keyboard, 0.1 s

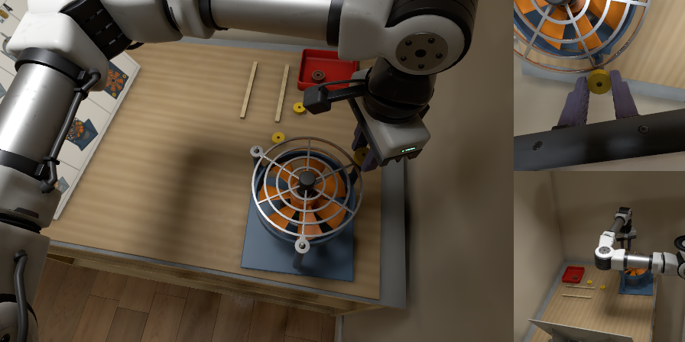R 133 416 229, 0 100 0, -24 0 97, 26. Base. Camera 605, -6 90 44, 100 6 0

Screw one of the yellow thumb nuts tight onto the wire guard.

> z15
